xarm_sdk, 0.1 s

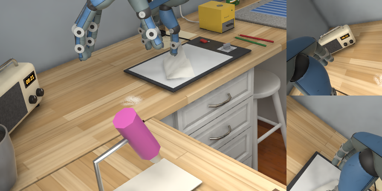R 716 -265 863, 2 -3 -100, 77 -64 3, 83, tips 27 21 197, 37 131 200, 7 129 199, -22 129 194. L 792 81 1011, 0 0 -100, -100 0 0, 154, tips 27 17 196, 37 -167 198, 7 -168 200, -22 -169 194. Camera 619 1021 1368, 13 -87 -47, -99 -8 -11
right.set_servo_cartesian([716.4, -264.7, 863.0, 178.3, 0.7, 50.2])
right.set_gripper_position(460)
right.move_thumb(26.6, 20.7, 197.5)
right.move_index(37.0, 130.5, 199.5)
right.move_middle(6.8, 128.9, 199.4)
right.move_ring(-22.2, 129.2, 194.1)
left.set_servo_cartesian([792.5, 80.6, 1011.1, 179.8, 0.0, -90.1])
left.set_gripper_position(850)
left.move_thumb(26.5, 17.4, 196.4)
left.move_index(37.1, -167.2, 198.4)
left.move_middle(7.0, -167.8, 199.5)
left.move_ring(-22.0, -168.6, 193.6)

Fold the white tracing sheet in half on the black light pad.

right.set_servo_cartesian([702.6, -243.9, 873.3, 180.0, 0.5, 60.3])
right.set_gripper_position(415)
right.move_thumb(26.6, 26.1, 197.5)
right.move_index(37.0, 123.7, 199.6)
right.move_middle(6.8, 124.9, 199.4)
right.move_ring(-22.2, 124.2, 194.1)
left.set_servo_cartesian([792.7, 80.6, 1011.2, 179.9, 0.0, -90.0])
left.move_index(37.1, -167.1, 198.5)
